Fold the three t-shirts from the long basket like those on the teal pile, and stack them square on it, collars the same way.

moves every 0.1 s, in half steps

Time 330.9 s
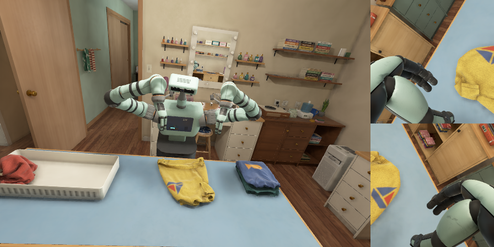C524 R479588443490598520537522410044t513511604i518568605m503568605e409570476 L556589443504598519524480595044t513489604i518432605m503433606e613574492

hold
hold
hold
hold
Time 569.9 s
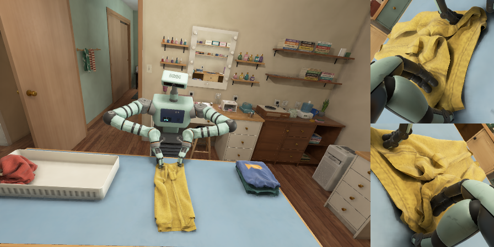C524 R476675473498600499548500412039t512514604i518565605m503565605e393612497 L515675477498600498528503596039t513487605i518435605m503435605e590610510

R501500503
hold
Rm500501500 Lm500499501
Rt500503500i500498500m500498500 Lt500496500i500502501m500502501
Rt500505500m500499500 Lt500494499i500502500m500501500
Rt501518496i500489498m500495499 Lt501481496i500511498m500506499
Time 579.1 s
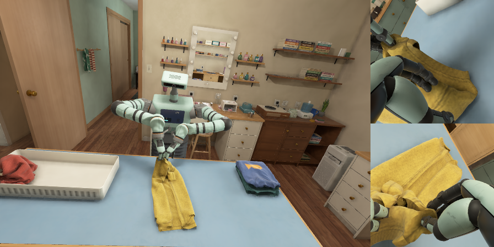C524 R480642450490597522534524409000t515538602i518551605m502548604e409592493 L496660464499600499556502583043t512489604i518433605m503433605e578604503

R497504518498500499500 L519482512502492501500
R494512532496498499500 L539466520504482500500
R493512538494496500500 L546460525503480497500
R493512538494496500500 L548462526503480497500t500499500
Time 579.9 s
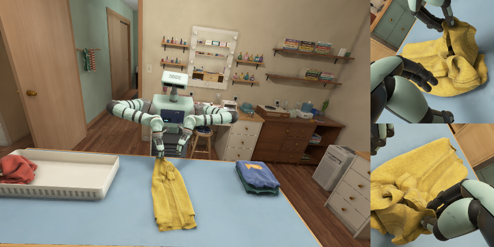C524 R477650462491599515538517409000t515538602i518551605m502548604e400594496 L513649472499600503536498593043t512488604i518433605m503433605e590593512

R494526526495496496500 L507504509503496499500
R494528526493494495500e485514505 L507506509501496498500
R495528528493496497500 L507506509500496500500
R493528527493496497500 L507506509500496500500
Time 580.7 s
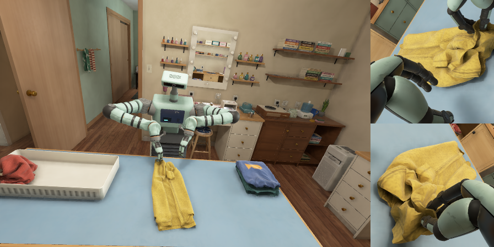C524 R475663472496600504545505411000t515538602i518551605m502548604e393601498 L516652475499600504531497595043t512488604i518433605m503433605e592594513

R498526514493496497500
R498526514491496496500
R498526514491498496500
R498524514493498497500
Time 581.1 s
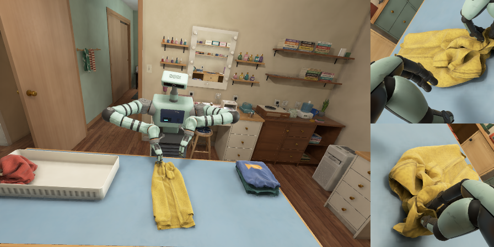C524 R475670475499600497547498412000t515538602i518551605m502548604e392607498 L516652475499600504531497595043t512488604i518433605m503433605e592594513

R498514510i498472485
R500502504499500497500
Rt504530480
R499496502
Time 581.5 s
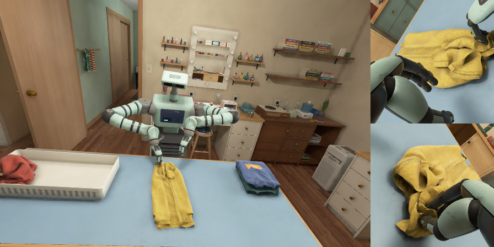C524 R475672476501600495547496412000t514538601i518551605m502548604e391610499 L516652475499600504531497595043t512488604i518433605m503433605e592594513

L497498501i500501500m500501500
L484504498498510499500
L471510492496522500500t500499500
L465514490497526503500
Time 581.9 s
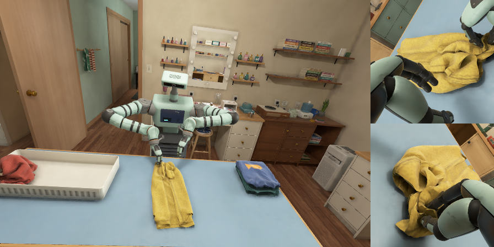C524 R475672476501600495547496412000t514538601i518551605m502548604e391610499 L513654474500600502539498592042t512488604i518434605m503434605e590596512

L465514490497526503500
L463512489496524500500
L463512489497524501500
L463514489497526503500m500501500
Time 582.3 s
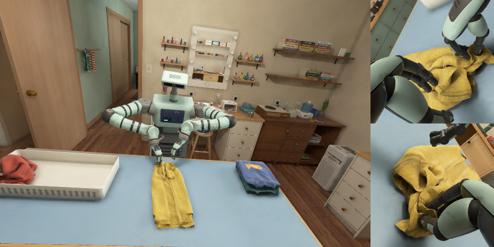C524 R475672476501600495547496412000t514538601i518551605m502548604e391610499 L504657470499600501556500583041t512487604i518434605m503434605e586601508

L467516491495524502500
L480522496497514501500
L494528500
L499534502
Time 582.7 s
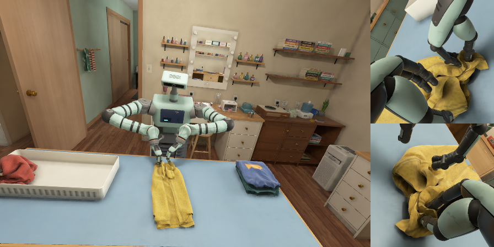C524 R475672476501600495547496412000t514538601i518551605m502548604e391610499 L499663468499600499565501576040t512487604i518434605m503435605e583607506

L501534503
L499534502
L499534502
L499534502
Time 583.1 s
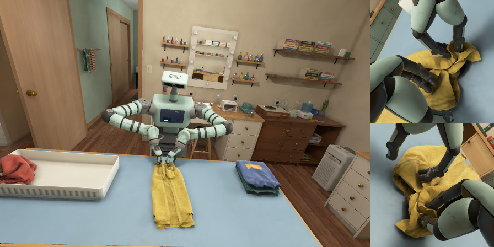C524 R475672476501600495547496412000t514538601i518551605m502548604e391610499 L499671468499600499565502576040t512487604i518434605m503435605e583613505

L499530502
L499516502
L501508503i499501500
Lm501498501
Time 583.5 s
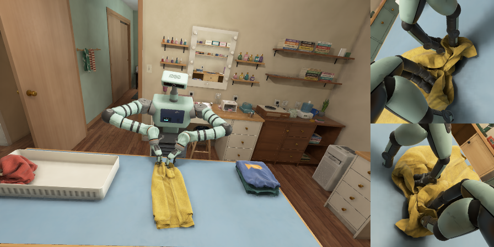C524 R475672476501600495547496412000t514538601i518551605m502548604e391610499 L499675468498600498565503576040t512487604i518434605m503436604e583616506

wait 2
Lm500497502
Li500501501
Lt500496500i500504500m500501501
Lt501491499i500505500m500501500
Lt500499500i500501500
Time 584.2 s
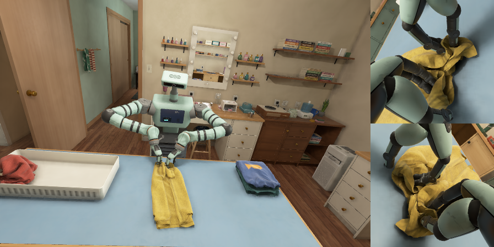C524 R475672476501600495547496412000t514538601i517551605m502548604e391610499 L498675468498600498565503576035t513484604i518436605m503437605e583616506

Lt500495499i500504499m500502500
Lt501481495i500514497m500507499
Lt503466487i499524493m500512497
Lt504465483i499525491m500513496
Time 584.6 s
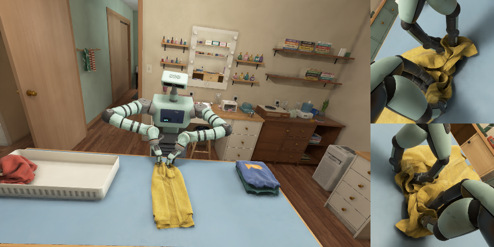C524 R475672476501600495547496412000t514538601i518551605m502548604e391610499 L498675468498600498565503576007t514466600i517449603m503444603e583616506

Lt503477487i499518493m500512497
Lt503479488i500518492
Lt504478487i502520492m501509498
Lt505477486i502521491m501509497
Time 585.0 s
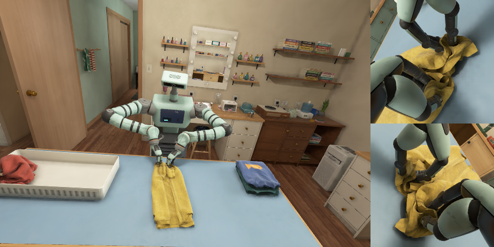C524 R475672476501600495547496412000t514538601i517551605m502548604e391610499 L499675468498600498565502576000t513462600i516449603m503450602e582616506

L501502503t504476485i500522490m501510497
Lt504475485i500523490m500510497
Lt503474484i498523489m500511496
Lt503473484m500511496
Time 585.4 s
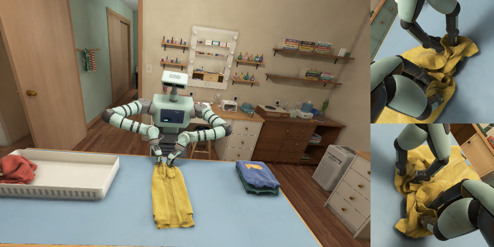C524 R475672476501600495547496412000t514538601i517551605m502548604e391610499 L499675468498600498565502576000t514463600i518450604m503451603e582616506

Lt504472483i499524488m501512495
hold
Lt504472482i499525487
Lt504471482
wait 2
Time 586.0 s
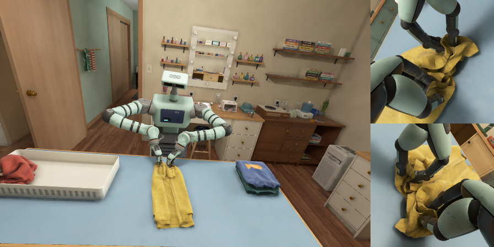C524 R475672476501600495547496412000t514538601i518551605m502548604e391610499 L499675468498600498565502576000t515463601i518450605m505452604e582616506

Lt504471481i499526487m499512494
R500496500 L504500506e501494503
R500490500501500503500 L513488510502496501500
R502484501503500503500 L521476513500494500500t504470481i499527486m501513494
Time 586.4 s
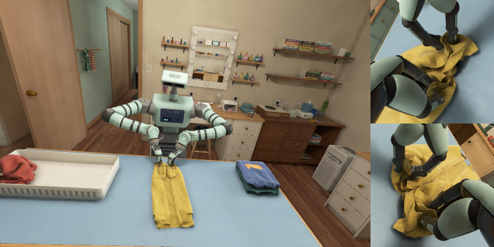C524 R474671475500600496548497412000t514538601i517551605m502548604e391609499 L500674469498600499564502577000t514463602i517450605m503453604e584614506

R504482500504500501500 L523470513500492500500t504470480
R503482499504500501500 L523468512500492500500t504469480
R501482498503500503500 L523468512500492500500
R503480499504500501500 L524470514501492498500
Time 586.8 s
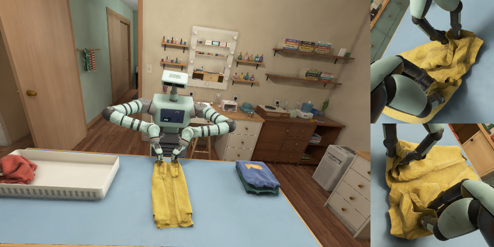C524 R475667475498600499548500412000t514538602i517551605m502548604e392605498 L506667472498600498559503581000t515464602i518451605m507453604e588610509

R503478499502500501500 L526474515501492498500
R502476501 L531476515500490500500i498527485
R502476501 L533478515500488500500
R503478499 L527482513500490500500
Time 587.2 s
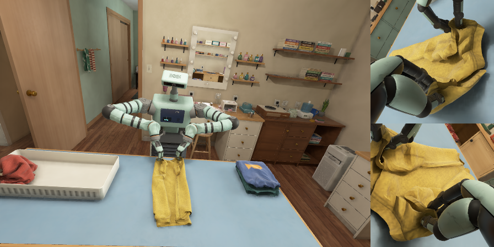C524 R475663474498600500548501412000t514538602i517551605m502548604e392602498 L513663475498600498552503585000t515463602i518451605m507453604e594605513

R502488501 L514490508
hold
hold
hold
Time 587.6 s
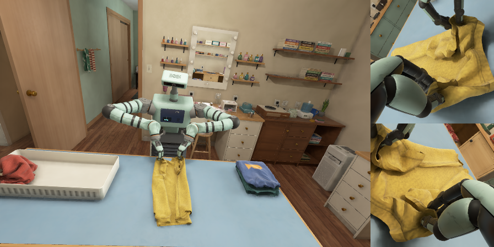C524 R476662474498600500548501412000t514538602i517551605m502548604e392601498 L514662475498600498552502586000t515463602i518451605m507453604e595604514

hold
hold
hold
R499496504
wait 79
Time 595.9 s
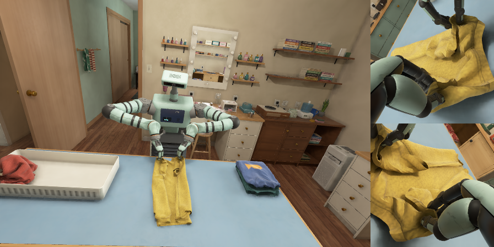C524 R475662474498600500548501412000t514538602i517551605m502548604e392601499 L514662475498600498552502586000t515463602i518451605m507453604e595604514

R499500504496500499500 L511498504497496501500
R498502506493500495500 L524500505494492504500
R500502506493500495500 L530502506492492503500
R500500506493500495500 L530502506492492503500
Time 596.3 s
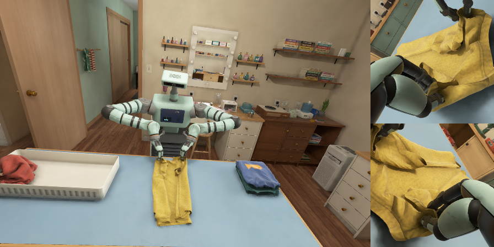C524 R475663475501600495548496412000t514538601i517551605m502548604e391603499 L519663476496600494547507588000t515463602i518451605m507453605e599606518

R498502506491500494500 L528502505492492503500
R498504506491500496500 L526504506492494503500m497513493
R499512504494500498500 L516510502495496502500
R499520502496500499500 L508518501497498501500
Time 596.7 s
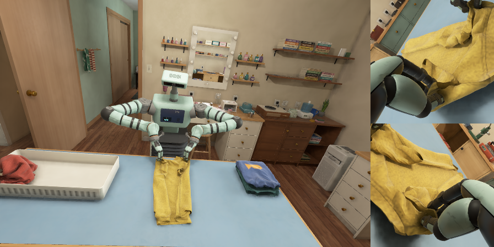C524 R475666475503599490548490413000t514538601i518551605m502548604e389606500 L524665476494599489543512589000t514463602i518450605m501453604e604608522

R499522502 L504524500497500501500m502513493
R499522502496500499500 L503524499497500501500t504468479
R501522503 L502522501497500501500i498528485
R501520503 L502520501497500501500t504469480i498527485
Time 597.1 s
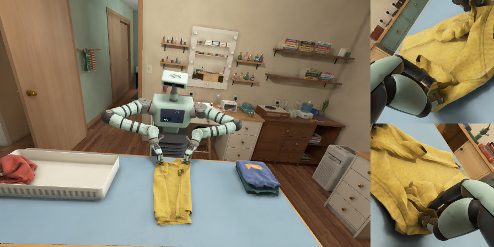C524 R475671475504599488548488413000t514538601i518551605m502548604e389611500 L525671475493599487543515589000t514463602i518450606m502454604e604612523

R499510502499500497500t502522488i499478490m502491496 L501512503497500501500t503477487i498522490m502509496
Rt500505498i500489496m501498499 Lt500494498i499509497m502501499
Rt498492503i500498500m501502501 Lt498507502i499500499m501496500
Rt498490503i500499500 Lt498509502i499499499m501496500
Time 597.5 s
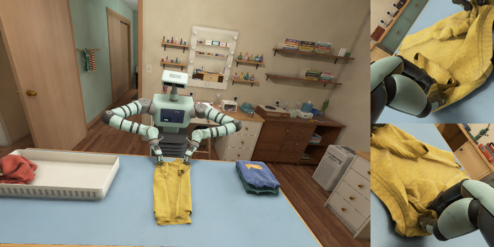C524 R475672475505599488547487413003t514534603i518550605m504549605e389613500 L525672476493599486543515589004t514467603i518451605m503451605e605614524

Rt498489502m500502500 Lt498509502
Rt499492501i500501500m500502500 Lt499507501i500497500m500497500
Rt500493500i500505500m500505500 Lt500506500i500495500m500495500
Rt500497500m500505500 Li500495501
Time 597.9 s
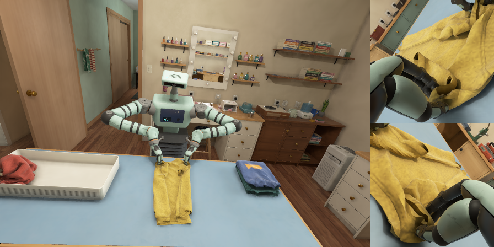C524 R475673475505599488547487413017t513524605i518553605m504553605e389613500 L525672476493599487543515589017t513476605i518447605m504446605e604614524

Ri500504500 Lt500502500
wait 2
Rt500498500i500502500m500502500 Lt500502500i500498500m500498500
Rt500495500i500505500m500505500 Lt500505500i500495500m500495501
hold
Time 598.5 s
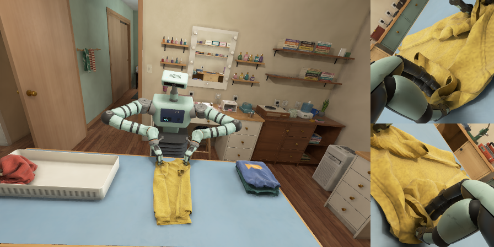C524 R475672475505599488547487413023t513522605i518557605m504558605e389613500 L525672476493599486543515589024t513479605i518442606m504443605e604614524

Lm500497500
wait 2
Rt500498500i500502500m500502500 Lt500502500i500499500m500498500
Rt500495500i500505500m500505500 Lt500505500i500495500m500495500
Rt500495500
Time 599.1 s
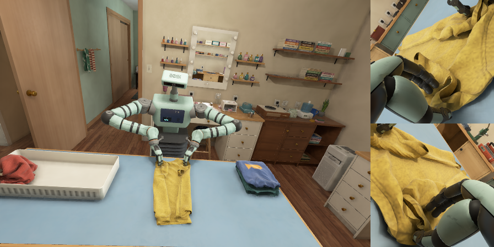C524 R475672475505599488547487413035t513516605i518563606m504564605e389613500 L525672476493599487543515589035t512484605i518437606m504437605e604614524

hold
hold
hold
R499494502 L499494502
R500480506501500503500 L500478504503498499500
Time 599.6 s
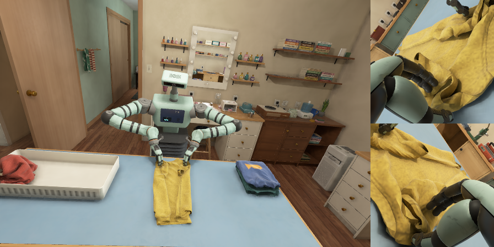C524 R475672475505599488547487413039t512514605i518565605m504566605e389613500 L525672476493599487543515589039t512487605i518434606m504435605e604614524

R499462508503500503500 L501462507505498498500e498466495
R496454509506500502500e500458500 L501456509505498498500
R496454509506500502500 L501454509505496498500
R497454507505500504500 L501454509505496498500
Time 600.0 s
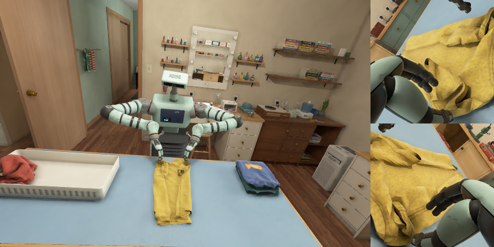C524 R475662477503600492548491412039t512513605i518565605m504566605e389605500 L525662477494599491541511591039t512487605i518434606m504435605e604606523

R495454507507500505500 L501454507506498496500
R494444504509500504500 L504442501509496495500
R491432501512502507500 L505430498513494494500
R489426500514502508500 L505426498516494493500
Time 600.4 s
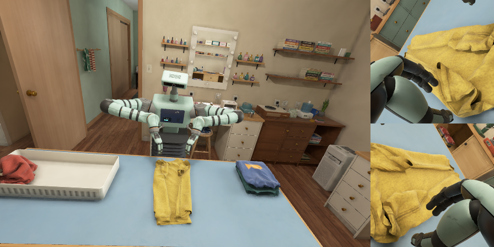C524 R473649478498600500547500412039t512513605i518565605m504566605e389594502 L527649478498600499538502592040t512487605i518434606m504435605e603596524

R491424501514502508500 L505426498516496493500
R491424501514502508500 L504426500515496495500
R490426503516502509500 L504426500515494495500
R490426503516502509500 L504428500516494493500
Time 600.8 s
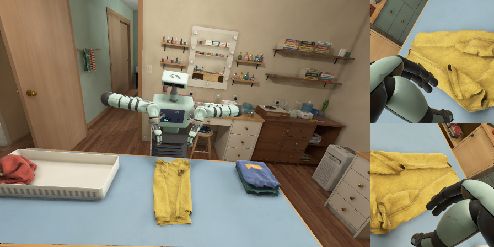C524 R470633478492599511545513412039t512513605i518565605m504566605e389583505 L528633478502599510534490593040t512487605i518434606m504435605e601586525

R490426503515502506500 L504428500516494493500
R488428502515502506500 L505426498516496493500
R489432500512500507500 L505430498515496495500
R495458502509500506500 L502458501
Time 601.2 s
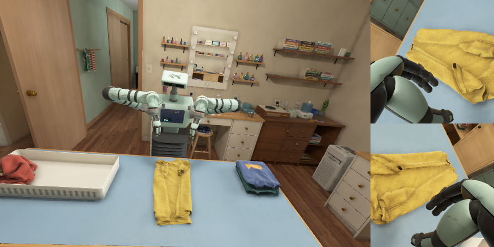C524 R468618478488597521544524413039t512513605i518565605m504566605e391575508 L529619478506598521530478593040t512487605i518434606m504435605e596577525

L501486503503498499500
hold
hold
R499496502
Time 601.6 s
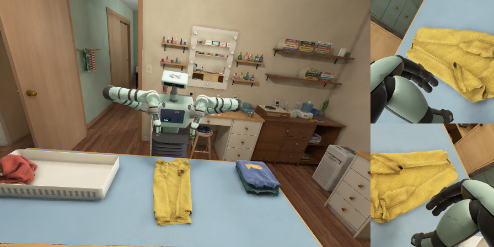C524 R468617478488597522544525414039t512513605i518565605m504566605e392574508 L530618478506597522530477593040t512487605i518434606m504435605e596576525

hold
R511506500498494499500 L506494502500502500500
R527520496495482496500 L514490503500504500500
R539528494494474493500 L520488504500504500500
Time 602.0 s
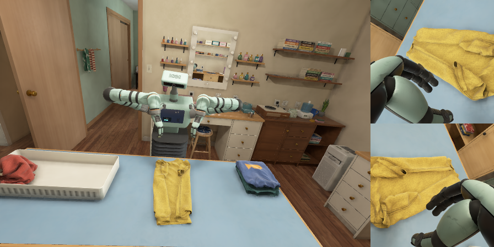C524 R472620477487597519552523417039t512513605i518565605m504566605e393576506 L532617478506597522532477592040t512487605i518434606m504435605e597577526

R543530496493472495500 L522486505500504500500
R545530496493472495500m500499500 L520486504500504500500
R543530496494472493500 L520486504498504499500
R543530496494472493500t500501500i500499500 L520486504498506499500
